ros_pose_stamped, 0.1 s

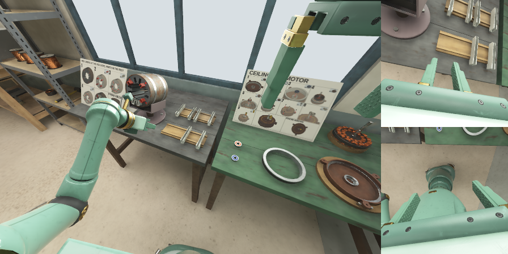R 323 -128 437, 0 0 -100, 0 -100 0, 110. L 530 261 135, 60 -23 -77, -24 -97 10, 30. Base. Camera 157 13 530, 70 12 -70, 16 -99 0
right_pose: {position: {x: 0.3234, y: -0.1280, z: 0.4374}, orientation: {x: -1.000, y: 0.000, z: 0.001, w: 0.000}}
right_gripper: {position: 0.1100}
left_pose: {position: {x: 0.5300, y: 0.2612, z: 0.1354}, orientation: {x: 0.935, y: -0.095, z: 0.330, w: 0.090}}
left_gripper: {position: 0.0304}
base: {forward: 0.0000, left: 0.0000, turn_left: 0.000}

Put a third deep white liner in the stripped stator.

right_pose: {position: {x: 0.3235, y: -0.1280, z: 0.4372}, orientation: {x: -1.000, y: 0.000, z: 0.000, w: 0.000}}
left_pose: {position: {x: 0.5288, y: 0.2156, z: 0.1157}, orientation: {x: 0.921, y: -0.103, z: 0.368, w: 0.072}}
